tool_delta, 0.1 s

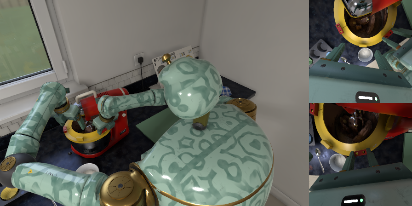R -246 693 690, -31 91 26, 64 0 77, 35. L -363 621 648, 4 98 20, 98 0 -20, 90. Base. Camera 899, 0 61 79, 100 0 0

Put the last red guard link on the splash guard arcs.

R497501504500500500465 L500500500 B500500500
